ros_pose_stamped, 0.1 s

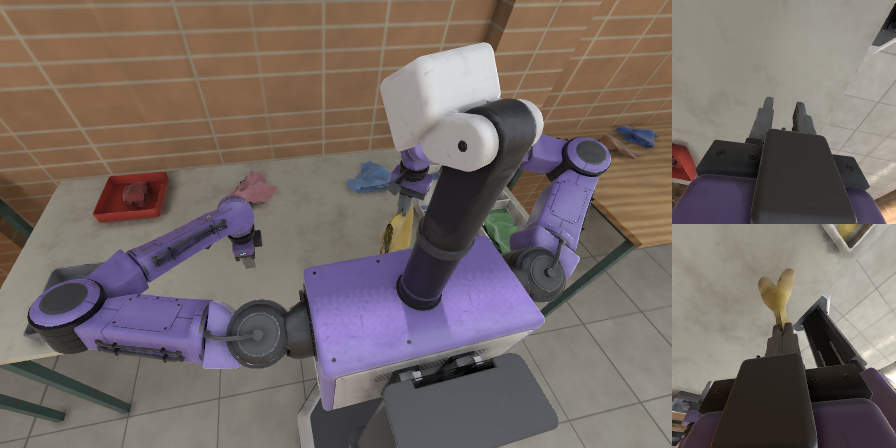R 378 -145 1051, -5 0 -100, -68 -73 3, 4. L 398 292 919, 8 1 -100, -100 3 -8, 30. Base. Camera -143 189 1667, 63 -17 -76, -23 -97 3
right_pose: {position: {x: 0.3783, y: -0.1450, z: 1.0506}, orientation: {x: 0.930, y: -0.368, z: -0.022, w: 0.009}}
right_gripper: {position: 0.0039}
left_pose: {position: {x: 0.3982, y: 0.2923, z: 0.9186}, orientation: {x: -0.695, y: 0.717, z: -0.024, w: 0.035}}
left_gripper: {position: 0.0301}
base: {forward: 0.0000, left: 0.0000, turn_left: 0.000}

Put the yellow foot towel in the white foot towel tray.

right_pose: {position: {x: 0.3657, y: -0.1945, z: 1.0514}, orientation: {x: 0.905, y: -0.424, z: -0.034, w: 0.018}}
right_gripper: {position: 0.0000}
left_pose: {position: {x: 0.3983, y: 0.2924, z: 0.9187}, orientation: {x: -0.695, y: 0.717, z: -0.024, w: 0.035}}
base: {forward: -0.0003, left: 0.0000, turn_left: 0.000}
